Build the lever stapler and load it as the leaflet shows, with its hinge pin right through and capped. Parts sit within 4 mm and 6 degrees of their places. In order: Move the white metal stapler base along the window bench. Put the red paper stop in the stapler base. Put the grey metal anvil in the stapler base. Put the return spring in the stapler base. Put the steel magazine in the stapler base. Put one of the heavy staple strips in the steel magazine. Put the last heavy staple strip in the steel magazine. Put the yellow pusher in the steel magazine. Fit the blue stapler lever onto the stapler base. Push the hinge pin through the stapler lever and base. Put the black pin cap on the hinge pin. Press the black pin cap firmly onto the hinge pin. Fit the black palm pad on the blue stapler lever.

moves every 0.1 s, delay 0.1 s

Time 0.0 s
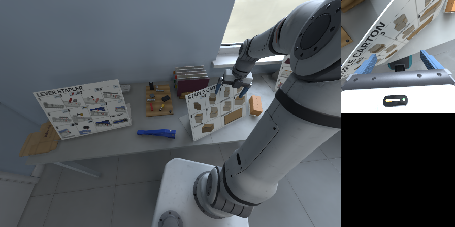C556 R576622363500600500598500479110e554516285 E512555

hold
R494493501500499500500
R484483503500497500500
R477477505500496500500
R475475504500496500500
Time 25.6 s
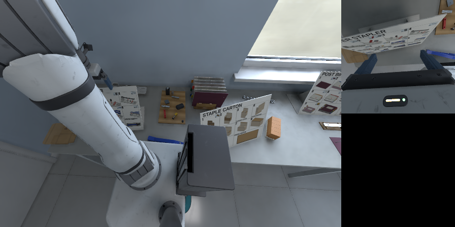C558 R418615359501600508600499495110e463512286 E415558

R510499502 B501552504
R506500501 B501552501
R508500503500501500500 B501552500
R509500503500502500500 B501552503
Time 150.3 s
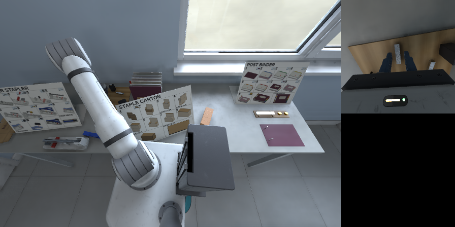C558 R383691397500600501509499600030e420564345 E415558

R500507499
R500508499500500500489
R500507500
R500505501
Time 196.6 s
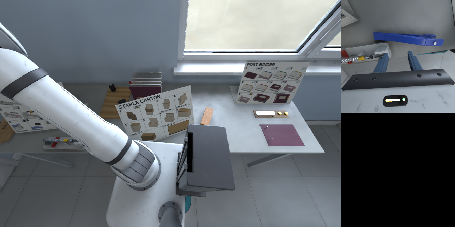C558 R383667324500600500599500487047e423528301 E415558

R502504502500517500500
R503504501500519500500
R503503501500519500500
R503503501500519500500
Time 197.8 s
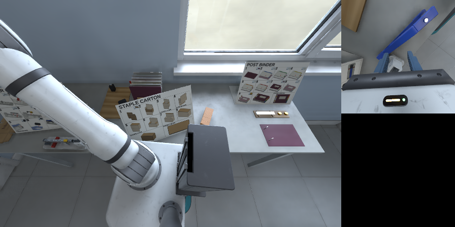C558 R386672326500600500555500417046e421530304 E415558

R503503502500519500500
R503503502500519500500
R503503502500519500500
R503503502500519500503
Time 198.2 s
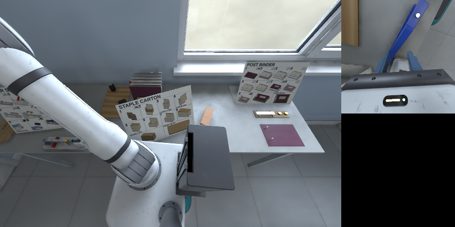C558 R387674327500600499529499404046e421531306 E415558

R503504501500519500497
R502506501500519500500
R501508501500519500500
R500510501500519500500
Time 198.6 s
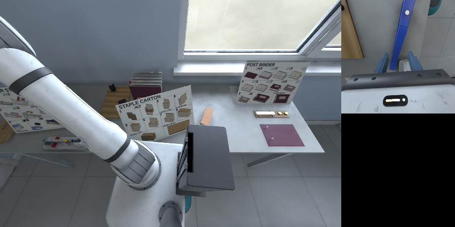C558 R388676328500600499500499400043e420533307 E415558

R499511500501518500500
R499510500501515500500
R500507501500511500500
hold
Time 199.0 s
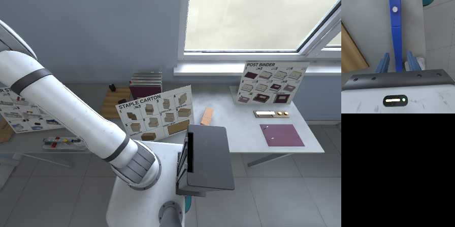C558 R388680328500600500478500402043e417535309 E415558

R500501500
hold
hold
R501502500500500500503
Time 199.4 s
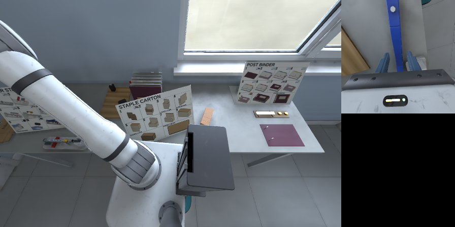C558 R388681328500600500477500403043e417536309 E415558

R502504500500500500495
R502507500
R501510500500500500495
R501512499
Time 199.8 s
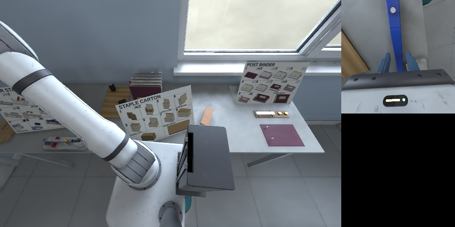C558 R388684328500600500477500403037e415538311 E415558

R501513499500500500496
R500512500
R500511500
R501509499
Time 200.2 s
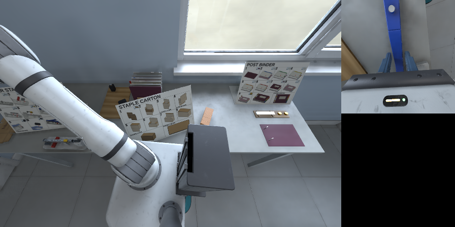C558 R389689328500600500477500403033e412541313 E415558

R501506499
R501503499
R501501500500500500503
hold
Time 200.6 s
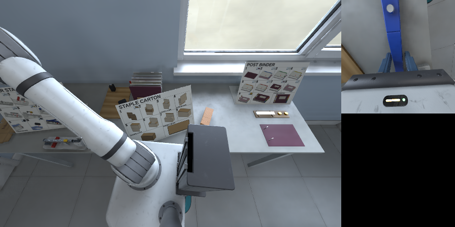C558 R389691327500600500477500403035e410543313 E415558

hold
R500499500500500500496
hold
hold
R500500500
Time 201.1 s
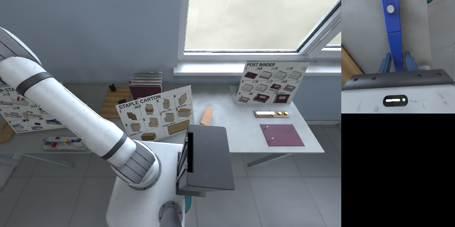C558 R389691327500600500477500403032e411543313 E415558

hold
R500500500500500500468
hold
hold
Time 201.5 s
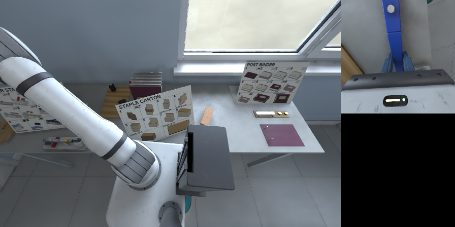C558 R389691327500600500477500403022e410543313 E415558

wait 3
R499499500
R499497500
R500494501
R500492501
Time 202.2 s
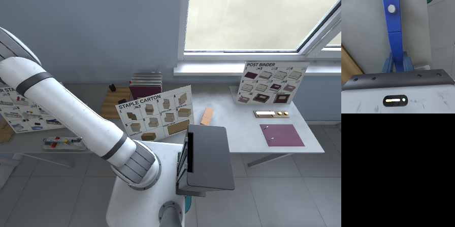C558 R389690328500600500477500403022e411542313 E415558

R500490501
R500488500
R500488500
R500490501
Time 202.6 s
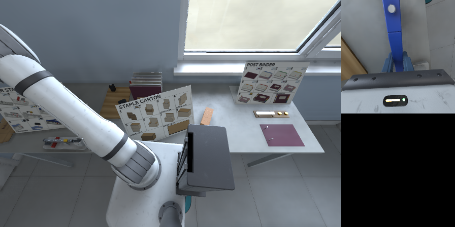C558 R389686328500600500477500403022e414539311 E415558

R499492501
R500495501
R500497500
hold
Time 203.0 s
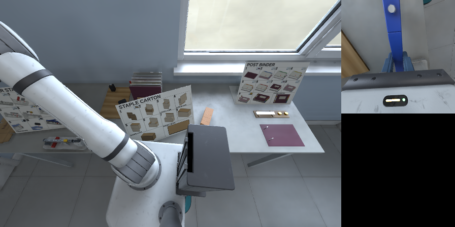C558 R389683328500600500477500403022e415537310 E415558

R500499500
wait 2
R500496500
R500492499
R500486499
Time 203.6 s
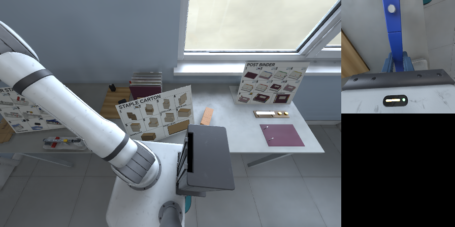C558 R389682328500600500477500403022e416536310 E415558

R500481500
R500476500
R500474500500499500500
R498476499500497500500
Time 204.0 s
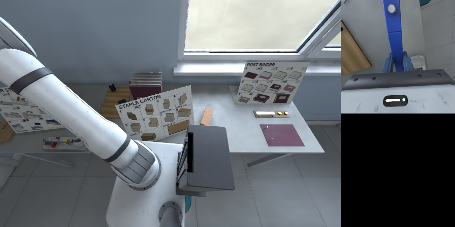C558 R388674328500600500477500403022e423530305 E415558

R497480499500494500500
R496486499500490500500
R495491499500487500500
R494495499500485500500
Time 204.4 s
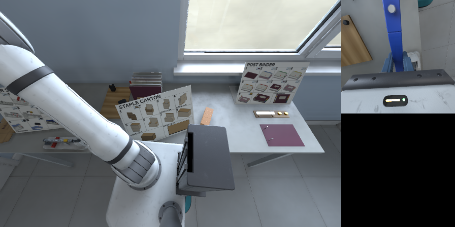C558 R387666327500600500488500401022e426527302 E415558

R493496499500484500500
R494496498500483500500
R494496498500483500500
R494496498500483500500
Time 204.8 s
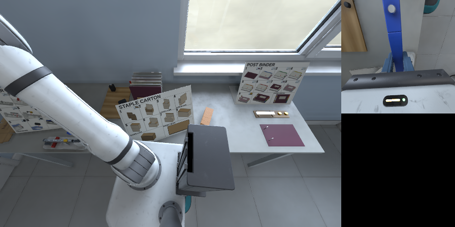C558 R384665327500600500516500401022e426527301 E415558

R494496499500483500500
R495496499500484500500
R495496499500484500500
R495496499500483500500
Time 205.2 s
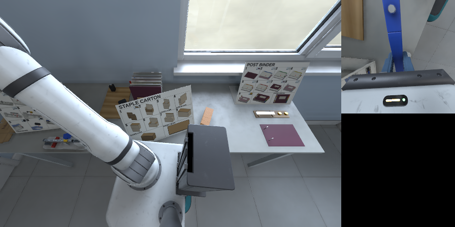C558 R382663326500600500537500407022e425527300 E415558

R494496499500483500500
R494496499500483500500
R493497498500483500500
R493497498500483500500
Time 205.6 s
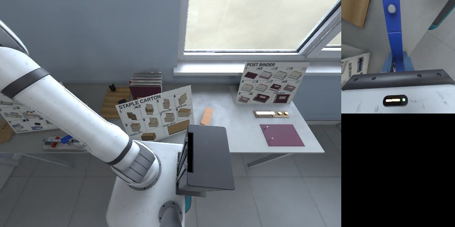C558 R379662326500600500560500420022e425527300 E415558

R494498498500484500500
R494499498500484500500
R493499498500483500500
R492499498500483500500
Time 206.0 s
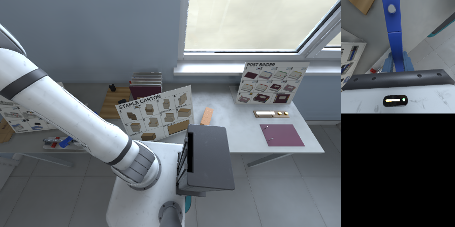C558 R376662325500600500578500437022e424527299 E415558

R492499497500483500500
R493500498500483500500
R493500499500484500500
R492499500500484500500
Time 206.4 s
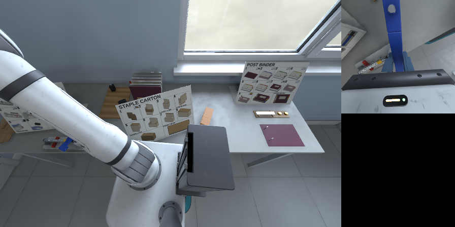C558 R373662324500600499591500460022e422528299 E415558

R492499499501483500500
R493499499501483500500
R493499499500483500500
R493498499500483500500
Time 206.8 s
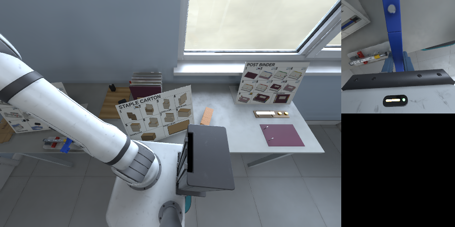C558 R369662324500600500599500487022e420529299 E415558

R492498498500484500500
R492498498500484500500
R492499499500483500500
R492499499500483500500
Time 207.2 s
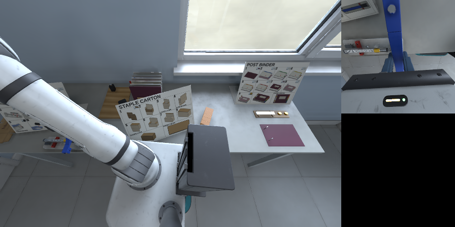C558 R366661323500600500600500509022e418530298 E415558

R492499498500483500500
R491500498500483500500
R491500499500484500500
R490500499500484500500
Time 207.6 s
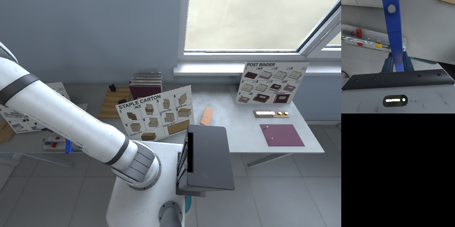C558 R362662323500600500594500534022e416532298 E415558

R490500498501483500500
R490501498501483501500
R489501498500483501500
R489501498500483500500
